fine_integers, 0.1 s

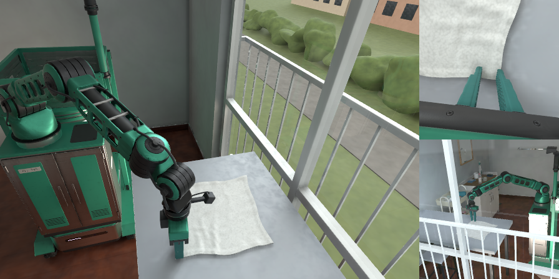R 897 420 736, 0 0 -100, 99 -14 0, 29. Camera 1314 354 1423, -78 26 -57, 29 96 5
89661,42020,73559,23691,20572,33,2892

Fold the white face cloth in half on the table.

89511,42091,73238,23690,20573,24,1893
